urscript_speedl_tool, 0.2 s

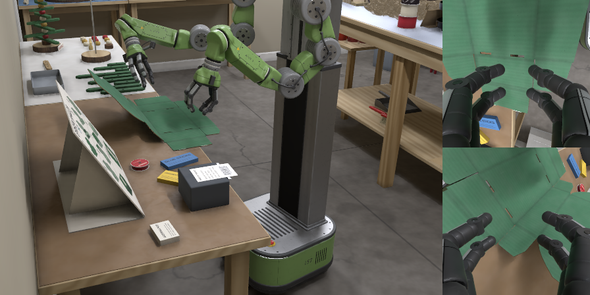R -300 622 1951, 33 71 -62, -23 -58 -78, 65, tips 18 -39 146, 18 42 146, -18 38 147, -18 -38 147. L -80 649 1708, -32 94 -12, 88 34 34, 30, tips 18 23 147, 18 -23 147, -18 -23 147, -18 23 147. Base. Camera 1574, 0 42 91, 100 -1 0

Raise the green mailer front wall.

speedl(in_tool([0.080, -0.015, -0.005, 0.35, -0.43, -1.53]), a=5) # right
rq_move(102) # right
set_thumb([0.000, -0.012, 0.000]) # right
set_index([0.000, 0.014, 0.000]) # right
set_middle([0.000, 0.016, 0.000]) # right
set_ring([0.000, -0.013, 0.000]) # right
speedl(in_tool([0.000, 0.000, 0.000, 0.00, 0.00, 0.00]), a=5) # left
rq_move(194) # left
set_thumb([0.000, 0.000, 0.000]) # left
set_index([0.000, 0.000, 0.000]) # left
set_middle([0.000, 0.000, 0.000]) # left
set_ring([0.000, 0.000, 0.000]) # left
set_base([0.000, 0.000, 0.00])
